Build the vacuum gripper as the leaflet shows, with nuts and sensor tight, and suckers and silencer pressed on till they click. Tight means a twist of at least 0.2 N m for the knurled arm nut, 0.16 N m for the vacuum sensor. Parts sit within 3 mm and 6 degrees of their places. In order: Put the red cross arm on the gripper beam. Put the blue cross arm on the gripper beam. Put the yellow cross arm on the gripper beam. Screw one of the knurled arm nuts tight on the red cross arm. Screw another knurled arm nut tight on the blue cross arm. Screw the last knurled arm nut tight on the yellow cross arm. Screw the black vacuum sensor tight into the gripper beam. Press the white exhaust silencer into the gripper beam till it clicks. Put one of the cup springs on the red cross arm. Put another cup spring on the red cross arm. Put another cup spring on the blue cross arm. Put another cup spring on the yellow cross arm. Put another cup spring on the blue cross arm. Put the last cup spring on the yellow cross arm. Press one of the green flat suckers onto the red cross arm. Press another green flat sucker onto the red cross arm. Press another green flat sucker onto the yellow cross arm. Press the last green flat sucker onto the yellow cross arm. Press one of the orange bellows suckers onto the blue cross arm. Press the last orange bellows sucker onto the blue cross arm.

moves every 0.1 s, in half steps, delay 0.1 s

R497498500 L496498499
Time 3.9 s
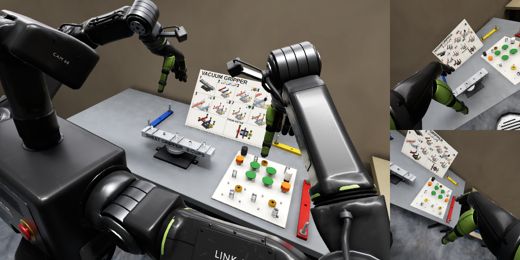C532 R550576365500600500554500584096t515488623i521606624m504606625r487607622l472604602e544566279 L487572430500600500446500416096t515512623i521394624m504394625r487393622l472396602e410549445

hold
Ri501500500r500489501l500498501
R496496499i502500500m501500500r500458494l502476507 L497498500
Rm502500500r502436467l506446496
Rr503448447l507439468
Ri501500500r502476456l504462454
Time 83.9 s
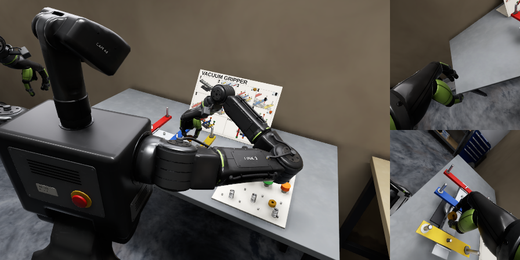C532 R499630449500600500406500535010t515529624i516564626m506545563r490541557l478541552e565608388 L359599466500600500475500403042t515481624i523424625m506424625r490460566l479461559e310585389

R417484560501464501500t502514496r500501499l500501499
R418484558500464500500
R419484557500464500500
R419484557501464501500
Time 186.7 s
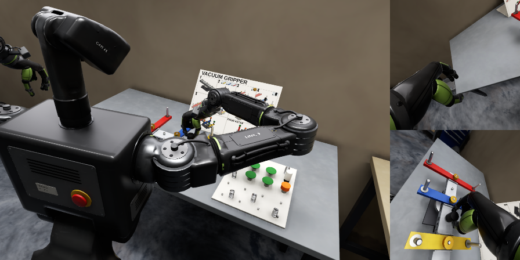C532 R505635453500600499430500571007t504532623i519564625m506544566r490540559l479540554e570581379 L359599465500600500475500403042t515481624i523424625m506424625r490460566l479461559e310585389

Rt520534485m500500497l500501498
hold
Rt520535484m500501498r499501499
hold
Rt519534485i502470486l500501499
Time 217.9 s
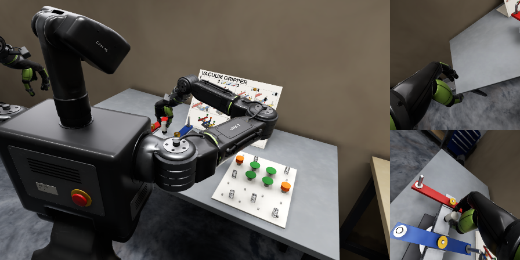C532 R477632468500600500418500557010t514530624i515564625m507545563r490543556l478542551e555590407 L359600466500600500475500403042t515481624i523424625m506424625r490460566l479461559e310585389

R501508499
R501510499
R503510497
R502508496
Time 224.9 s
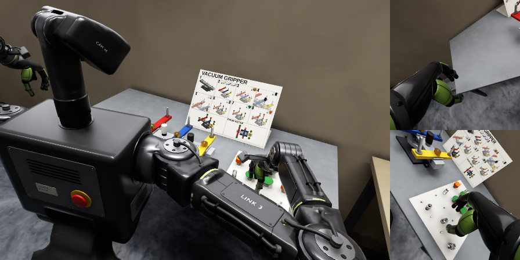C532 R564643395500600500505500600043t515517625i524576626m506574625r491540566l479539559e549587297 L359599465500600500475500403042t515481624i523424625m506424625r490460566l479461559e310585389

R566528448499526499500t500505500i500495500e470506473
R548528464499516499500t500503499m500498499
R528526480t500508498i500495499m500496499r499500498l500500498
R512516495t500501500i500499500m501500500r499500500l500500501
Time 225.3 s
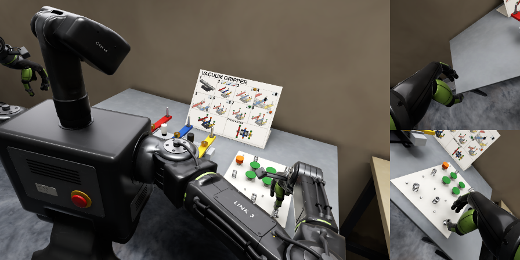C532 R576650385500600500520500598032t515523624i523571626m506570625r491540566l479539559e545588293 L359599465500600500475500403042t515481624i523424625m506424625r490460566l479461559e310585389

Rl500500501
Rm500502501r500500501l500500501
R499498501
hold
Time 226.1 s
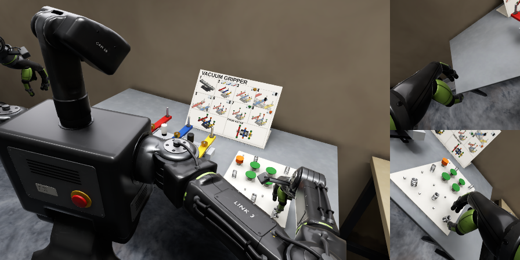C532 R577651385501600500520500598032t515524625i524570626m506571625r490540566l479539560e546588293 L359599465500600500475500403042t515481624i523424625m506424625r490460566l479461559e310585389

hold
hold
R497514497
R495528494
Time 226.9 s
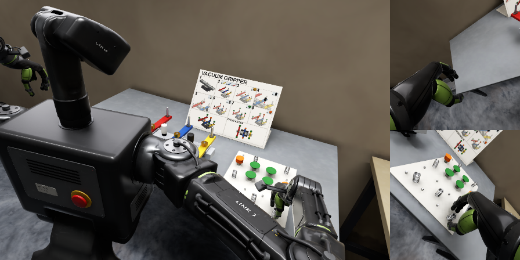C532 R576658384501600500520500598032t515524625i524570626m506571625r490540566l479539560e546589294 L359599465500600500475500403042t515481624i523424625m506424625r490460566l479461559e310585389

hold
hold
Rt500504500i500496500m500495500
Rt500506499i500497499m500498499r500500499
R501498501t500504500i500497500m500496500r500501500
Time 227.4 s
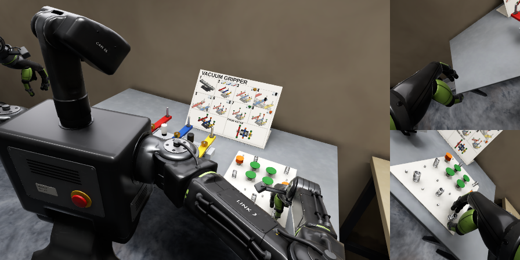C532 R576659384501600500520500598028t515525625i524568626m506568626r490540566l479539560e546589294 L359599465500600500475500403042t515481624i523424625m506424625r490460566l479461559e310585389

Rt500504499i500498499m500498499
Rt500499500i500501500m500501500r500500501
Rt500504499i500498499m500499499r500500499l500500499
Rt499503501i500497501m500496501r500499500l501500500
Ri500492501m500496501
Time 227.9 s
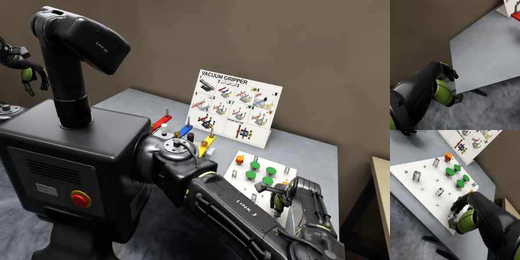C532 R576659384501600500520500598021t515530624i523566625m506567625r490540566l478539559e546589294 L359599465500600500475500403042t515481624i523424625m506424625r490460566l479461559e310585389

Rt500503501i500497501m500496501l500500501
Rt500504500i500495500m500495500
Rt501506498i500497499m500496499r500501499l500500499
Rt501510497i499495498m500495498r500500497l501500498
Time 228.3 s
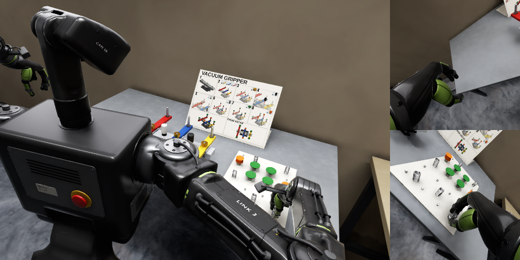C532 R576659384501600500520500598012t515533625i524560626m506561626r490540566l478539560e546589294 L359599465500600500475500403042t515481624i523424625m506424625r490460566l479461559e310585389

Rt501511497i499495498l501500497
Rr500500497
R501490501m500495498r500500497l501500497
R500476503r500500497
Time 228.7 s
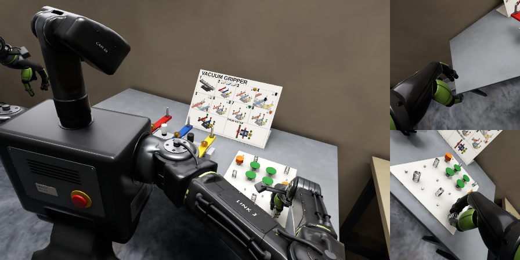C532 R576658384501600500520500598010t515535624i524559625m506561625r490540563l479539557e546589294 L359599465500600500475500403042t515481624i523424625m506424625r490460566l479461559e310585389

R494458511t500506498i500497499m500496498r500500497l501501498e495502494
R485446522r500500497l500500498
R465444545500492500500r500501498l500501498
R444452567499482501500m500497499
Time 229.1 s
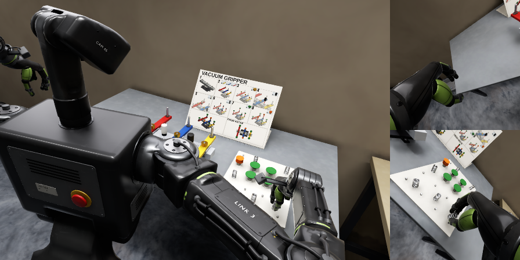C532 R574649387501600500519500598010t515535624i524559625m506560625r490540559l479539554e547588294 L359599465500600500475500403042t515481624i523424625m506424625r490460566l479461559e310585389

R434460579500480500500
R432466583500482500500t500507498r499501499l500501499
R432470583500482500500e558510569
R432470583500482500500
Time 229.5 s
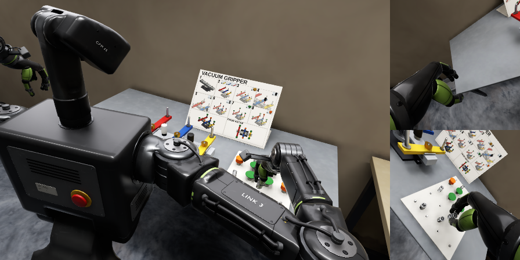C532 R560641403501600500505500600010t515535624i524559625m506561625r490541558l479541553e558588307 L359599465500600500475500403042t515481624i523424625m506424625r490460566l479461559e310585389

R432470583501482501500i499497499m500496498r500501499
R431470582501482501500
R434470582500482500500
R434470582500482500500
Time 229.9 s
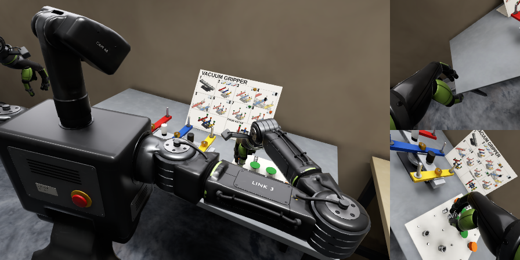C532 R545634421501600500492500600010t515535624i524559625m507561625r490542557l478541552e570589327 L359599465500600500475500403042t515481624i523424625m506424625r490460566l479461559e310585389

R434472582501482501500
R434472582501482501500
R431472582500482500500
R431474582500482500500e498492623
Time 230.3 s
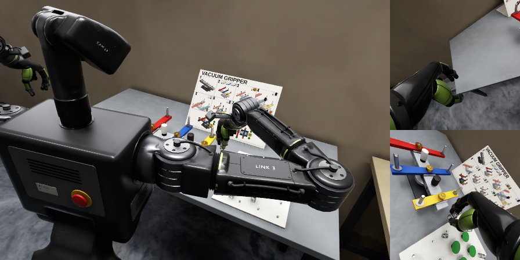C532 R531628439500600500478500598010t515535624i524559625m507561625r490542557l479541552e574589354 L359599465500600500475500403042t515481624i523424625m506424625r490460566l479461559e310585389

R431476582501482499500e489488618
R432478583503482500500t501508497r500501499e480488612
R431480582501482501500t501509497m499495498l500501499e472490609
R431480582500482500500i499496499
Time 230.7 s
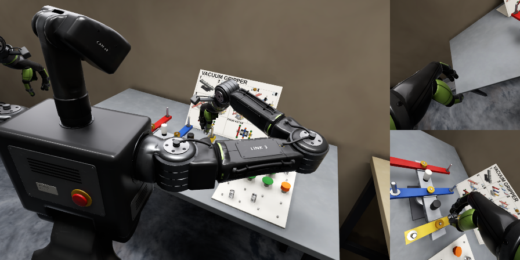C532 R515624457500600500465500594010t515535624i524559625m507561625r490542557l478541552e571586379 L359600466500600500475500403042t515481624i523424625m506424625r490460566l479461559e310585389

R432480580501482499500t501509497
R431478579503482500500
R431478579501482501500
R431480579501482501500r500501499
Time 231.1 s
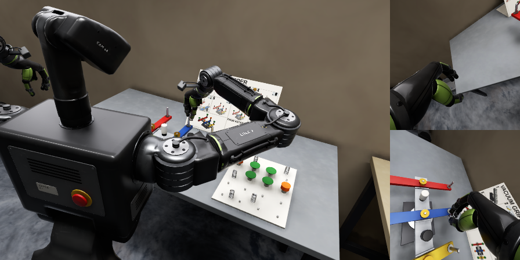C532 R500619475501600500452500588009t516536624i524559625m506561625r490542556l478542551e560585401 L359600466500600500475500403042t515481624i523424625m506424625r490460566l479461559e310585389

R431480579503482500500e431484579
R434480579503482500500
R438482575503482500500
R446488565501482501500
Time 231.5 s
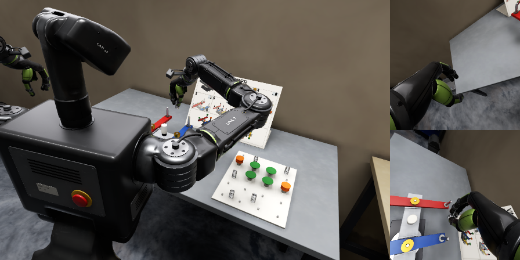C532 R485616493500600500441500580009t516536624i524559625m506561625r490543556l478542551e543582417 L359600466500600500475500403042t515481624i523424625m506424625r490460566l479461559e310586389

R461498549501488501500
R477506531503494500500
R491518514t499508498m500494498
R500524503t499507498m500495498
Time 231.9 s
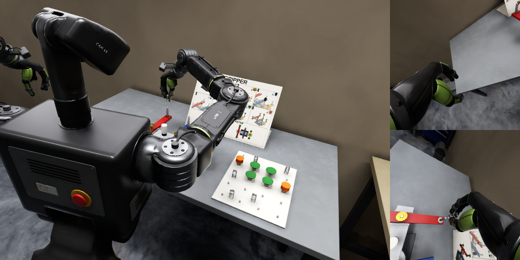C532 R477616503500600500434500575009t516536624i524559625m506561625r490543556l478542551e534584424 L359600466500600500475500403042t515481624i523424625m506424625r490460566l479461559e310586389

R501516499t499505499i500498499
Rm500496498r500499501
R500498497l500499501
Rt500507498
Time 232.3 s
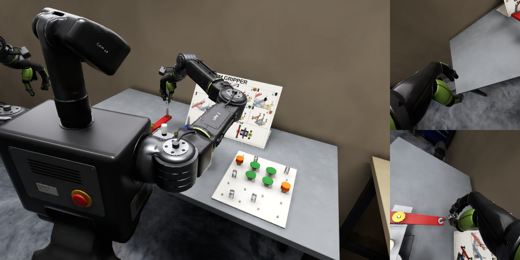C532 R477619503500600501434500575010t515535624i524558625m506560625r490543556l478542551e534585424 L359599466500600500475500403042t515481624i523424625m506424625r490460566l479461559e310586389

hold
hold
R504498496
R505496493
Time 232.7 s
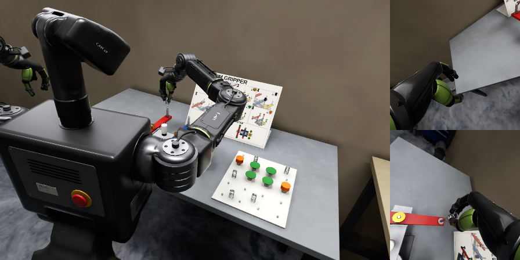C532 R477619503500600501434500575010t515535624i524558625m506561625r490542557l478541552e534585424 L359600466500600500475500403042t515481624i523424625m506424625r490460566l479461559e310586389

hold
hold
R502498496
hold
hold
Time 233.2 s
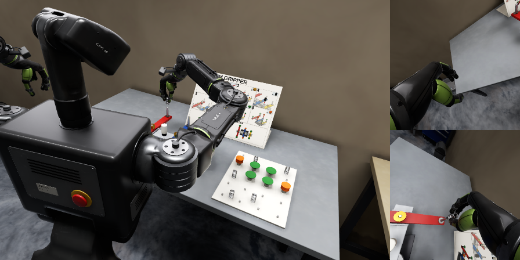C532 R477619503500600501434500575010t515535624i524558625m506561625r490542557l478541552e535585423 L359600466500600500475500403042t515481624i523424625m506424625r490460566l479461559e310586389

R502502496
R500506494
R500508494
R500508494
R502508496
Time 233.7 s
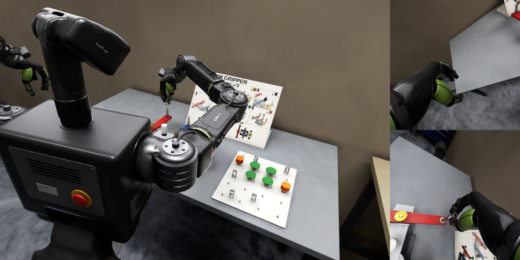C532 R477621502500600501434500575010t515535624i524558625m506561625r490542557l478541552e535586423 L359600466500600500475500403042t515481624i523424625m506424625r490460566l479461559e310586389

R503508497
R501508499
R500508497
R500508497
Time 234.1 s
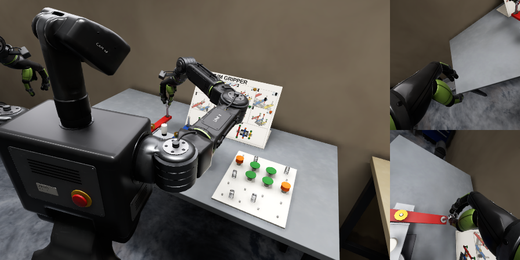C532 R477623502500600501434500575010t515535624i524558625m506561625r490542557l478541552e536587423 L359600466500600500475500403042t515481624i523424625m506424625r490460566l479461559e310586389

R501506499
hold
R502498496
R502498496
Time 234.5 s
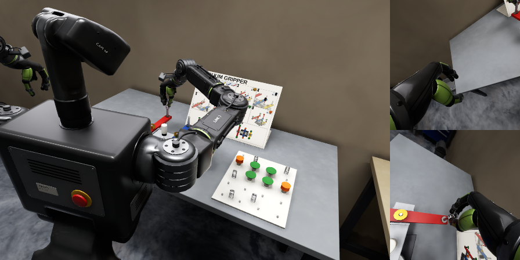C532 R477625502500600501434500575010t515535624i524558625m506561625r490542557l478541552e536588423 L359600466500600500475500403042t515481624i523424625m506424625r490460566l479461559e310586389

hold
hold
R500516497t500508498i499498500l501500500
R500534497t500509497i499497499m500495498e501512501
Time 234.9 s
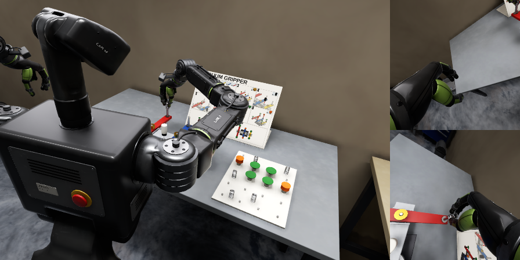C532 R477626502500600501434500575010t515535624i524559625m506561625r490542557l478541552e536589423 L359600466500600500475500403042t515481624i523424625m506424625r490460566l479461559e310586389

R503542497r499501499l501501499
R503536497t500507498i499497499m500495498r500501499
R502522496t500502500i500499500m500498500r500500499l499500500
Rt500499500i500502500m500501500r500499501l500499501
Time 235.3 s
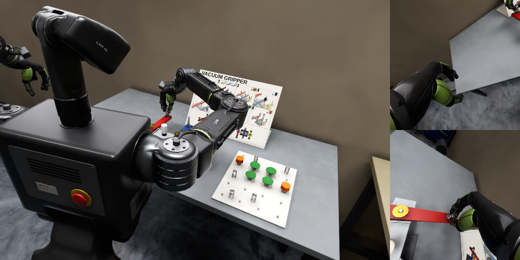C532 R477634502500600501434500575010t515535624i523559625m506561625r490543556l478542551e536592422 L359600466500600500475500403042t515481624i523424625m506424625r490460566l479461559e310585389

Rt500497500i500504500m500503500
Rt500495500i500506500m500505500
R501496499t500492500i500507500m500508500r500498503l500500502
Rt500494500m500504500r500497503l500499503
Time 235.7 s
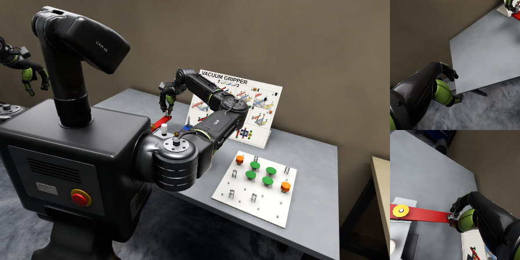C532 R477634502500600501434500575021t515530624i524564625m506566625r490541558l478541553e536592422 L359600466500600500475500403042t515481624i523424625m506424625r490460566l479461559e310585389

Rr500499506
Rt500497500i500503500m501501500l501498503
Rr500500503l501499503
R500492497r500500502l501499503
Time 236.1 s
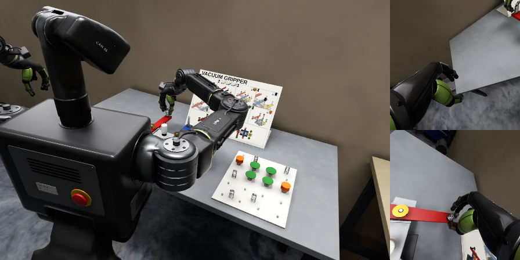C532 R477634502500600501434500575029t515525624i524569625m506569625r490540563l479539557e536592422 L359600466500600500475500403042t515481624i523424625m506424625r490460566l479461559e310585389

R500468497r500500502
R503444494l500500502
R513434485
R526438469500502500500r500500501
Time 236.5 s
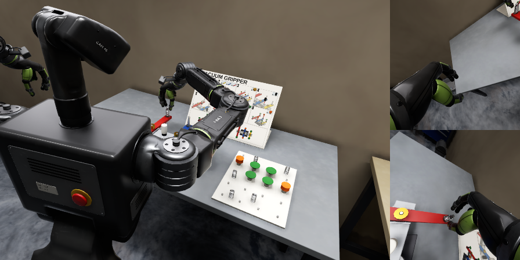C532 R478624501500600501434500575030t515525624i524569625m507570625r490540565l479539559e537588422 L359600466500600500475500403042t515481624i523424625m506424625r490460566l479461559e310585389

R547460444500506500500e554474462
R566482424499510501500
R574498414499510501500
R574506412500510500500
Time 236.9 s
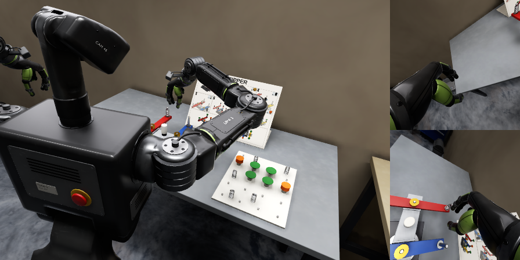C532 R490619487500600501439499579030t515525624i524569625m507570625r490540566l478539559e552585410 L359599466501600500475500403042t515481624i523424625m506424625r490460566l479461559e310585389

R571508411499510499500
R569508413497508500500
R569508413499508501500
R572512413499510501500t500499500i500501500e550502398
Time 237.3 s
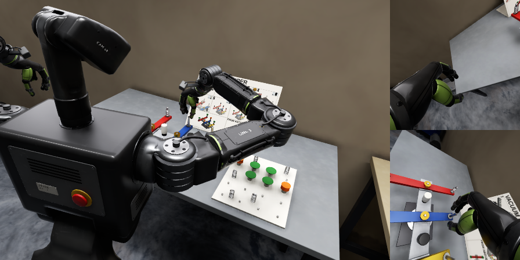C532 R505621468500600501445499583030t515525624i524569625m507570625r490540566l478539559e566587390 L359600466501600500475500403042t515481624i523424625m506424625r490460566l479461559e310585389

R572514413497510500500
R572518413497508500500
R571524414499508501500
R572526416500508500500
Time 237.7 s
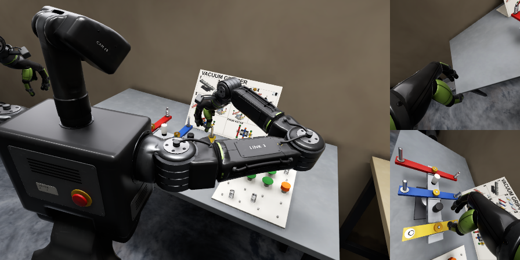C532 R520625450500600501451499587031t515524624i524570625m507570625r490540566l478539559e574589366 L359599466501600500475500403042t515481624i523424625m506424625r490460566l479461559e310585389

R569530416499508499500
R566534418499508499500
R565536420500510500500
R566536418499510501500
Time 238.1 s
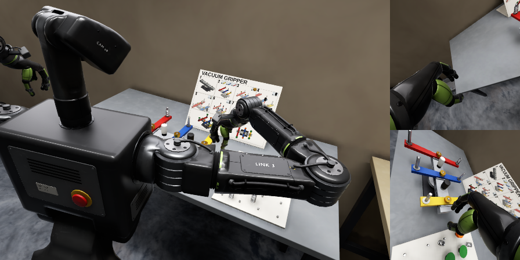C532 R535632432501600501457499590031t515524624i524570625m507570625r490540566l478539559e573589340 L359599465500600500475500403042t515481624i523424625m506424625r490460566l479461559e310585389

R566536418499508501500
R568536420499508499500m500501500e465490399
R568536420499508499500e461494409
R566536421499508501500
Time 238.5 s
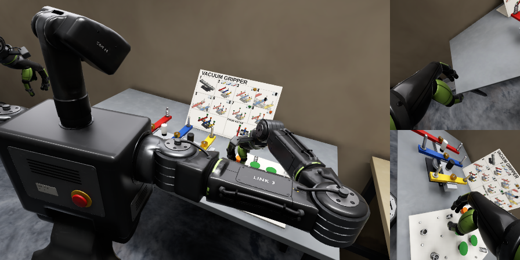C532 R549640414501600501462500593031t515524624i524570625m507570625r490540566l478539559e566587318 L359599465500600500475500403042t515481624i523424625m506424625r490460566l479461559e310585389

R566536424499510501500
R560538429499510499500
R542536451
R522532474
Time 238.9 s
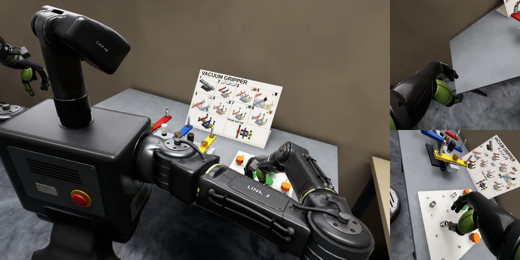C532 R561648399501600501468500595032t515524624i524570625m507571625r490540566l478539559e558585306 L359599465500600500475500403042t515481624i523424625m506424625r490460566l479461559e310585389

R510518491
hold
R500500503
hold
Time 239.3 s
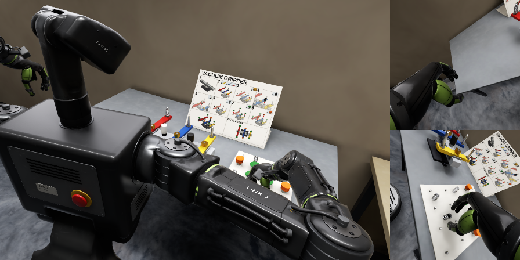C532 R563651398501600500468500595032t515524624i524570625m507571625r490540566l478539559e557585305 L359599465500600500475500403042t515481624i523424625m506424625r490460566l479461559e310585389

R500502503
R501514501
R503528503
R501532504
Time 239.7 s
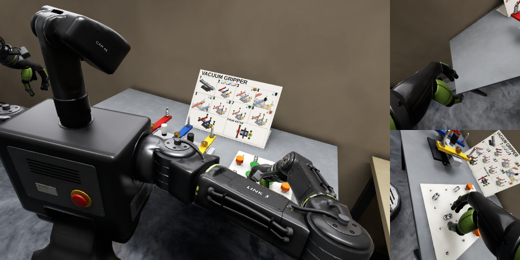C532 R563654398501600500468500595032t515524624i524570625m507571625r490540566l478539559e558585306 L359599465500600500475500403042t515481624i523424625m506424625r490460566l479461559e310585389

R500528503
R499518501
R499508501
hold
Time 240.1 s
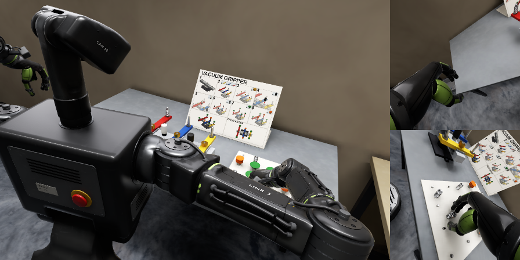C532 R563659398501600500468500595032t515524624i524570625m507571625r490540566l478539559e559585308 L359599465500600500475500403042t515481624i523424625m506424625r490460566l479461559e310585389

hold
Rt500504500i500496500m500495500
hold
hold
Rt501504499i500499500m500498499
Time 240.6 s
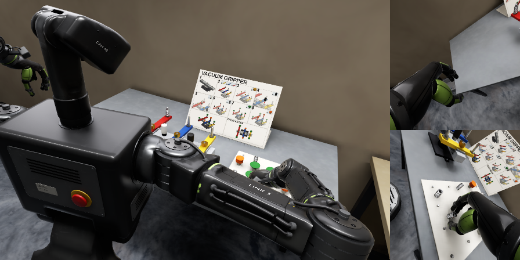C532 R563659398501600500468500595024t515527624i524567625m507566625r490540566l478539559e559585308 L359599465500600500475500403042t515481624i523424625m506424625r490460566l479461559e310585389

Rt500504500i500497500m500495500
Ri500496500
Rt500503500m500496500
Rt500503500i500496500m500496500
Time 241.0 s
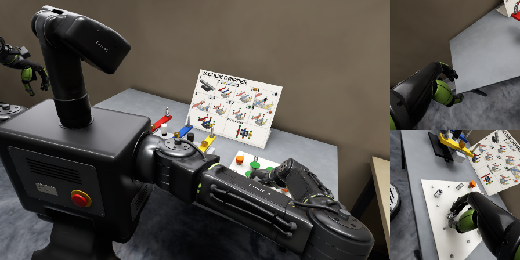C532 R563659398501600500468500595016t515531624i524563625m507561625r490540566l478539559e559585308 L359599465500600500475500403042t515481624i523424625m506424625r490460566l479461559e310585389

Rt500504500i500496500
Ri500496500
Rt500502499i500499500m499499499
Rt501506498i499498499m499497498r500501498l501501498
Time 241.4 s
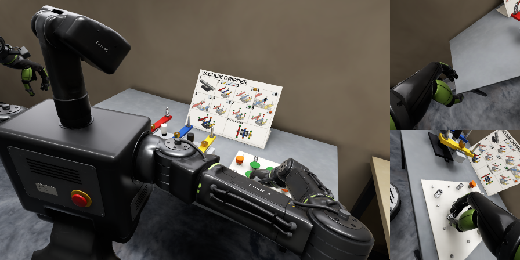C532 R563658398501600500468500595012t515533624i524561626m507559625r490540566l478539559e559585308 L359599465500600500475500403042t515481624i523424625m506424625r490460566l479461559e310585389

R501498501t501509497i499497498m499496498r500500497
R501488501m500497499l501501497
R497476503i499495499m500497499r500500497e495508494
R484464509r500500497l500500498e496504496
